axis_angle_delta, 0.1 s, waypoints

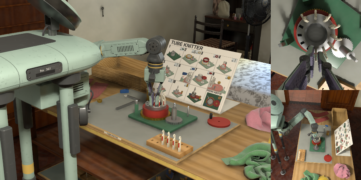R 612 -69 112, 0 0 -100, 50 -86 0, 8. Base. Camera -648 -1124 763, 69 64 -34, 68 -73 1

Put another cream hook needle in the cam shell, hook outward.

position: 0.0 0.0 0.0; rotation: -0.19 -0.50 -0.84 0.5; gripper: 0.9
base: 0.1 0.0 0.0
